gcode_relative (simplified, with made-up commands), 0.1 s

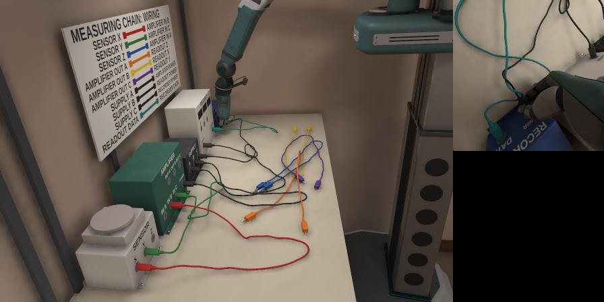R 655 -121 50, 38 -59 -71, -12 73 -67, 7, tips 18 38 124, 21 61 127, 6 60 127. Base. Camera 177 1159 567, 31 -84 -44, -95 -30 -9

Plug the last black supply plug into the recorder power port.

G91 G1 X2.1 Y0.0 Z0.7 A0.0 B0.0 C0.0 S0.0
